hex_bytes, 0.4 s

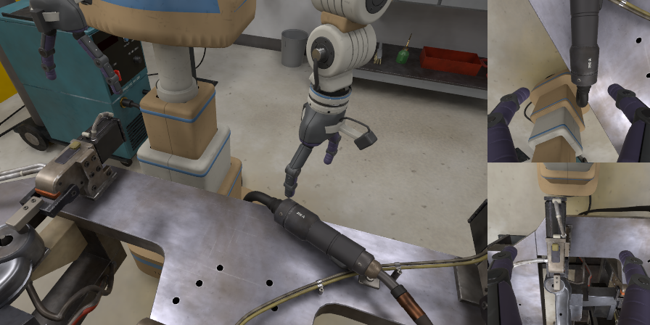R -296 300 525, 0 100 0, 95 0 -33, 126, tips 0 -74 146, 0 74 147. L 127 413 398, -1 100 -1, -71 -2 -71, 100, tips 0 58 146, 0 -58 147. Camera 1392, 1 70 72, 100 -1 0

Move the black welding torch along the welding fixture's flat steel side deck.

done
